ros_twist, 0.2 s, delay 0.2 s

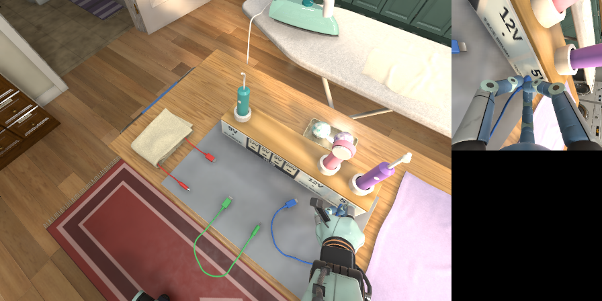R 623 -318 67, 76 -6 -64, 25 -89 38, 5, tips 0 -15 146, 0 1 138, -13 10 145. Base. Camera 379 -141 661, 37 25 -89, 51 -86 -3

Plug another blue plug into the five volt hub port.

twist: {linear: {x: -0.059, y: 0.006, z: 0.048}, angular: {x: 0.00, y: 0.00, z: 0.00}}
gripper: {position: 0.015}
thumb: {thumb_x: 0.000, thumb_y: -0.008, thumb_z: 0.003}
index: {index_x: 0.047, index_y: 0.026, index_z: 0.024}
middle: {middle_x: 0.000, middle_y: 0.000, middle_z: 0.000}
cmd_vel: {linear: {x: 0.000, y: 0.000}, angular: {z: 0.00}}
